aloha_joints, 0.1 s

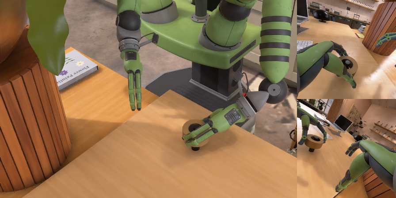R joints -52 51 -18 91 -27 -9 23, 639 279 112, 28 28 -92, 65 65 39, 110, tips 15 -22 143, 23 103 144, 6 103 144. L joints 30 24 -16 103 75 53 -78, 592 476 69, 20 -69 -70, -98 -17 -11, 87, tips 15 11 145, 23 -91 144, 6 -92 144. Torso joints 281. Camera 1281 1023 946, -52 -56 -65, -69 72 -6
[0.521, 0.426, -0.288, 1.795, 1.302, 0.930, -1.368, 0.73, 0.015, 0.011, 0.145, 0.023, -0.091, 0.144, 0.006, -0.092, 0.144, -0.914, 0.889, -0.315, 1.588, -0.476, -0.150, 0.402, 0.93, 0.015, -0.022, 0.143, 0.023, 0.103, 0.144, 0.006, 0.103, 0.144, 0.281]

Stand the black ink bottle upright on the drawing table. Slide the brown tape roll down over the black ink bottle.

[0.542, 0.483, -0.284, 1.798, 1.353, 0.930, -1.446, 0.61, 0.016, -0.002, 0.148, 0.022, -0.079, 0.143, 0.006, -0.086, 0.143, -0.914, 0.888, -0.314, 1.588, -0.476, -0.149, 0.402, 0.93, 0.015, -0.021, 0.143, 0.023, 0.103, 0.144, 0.006, 0.103, 0.144, 0.280]
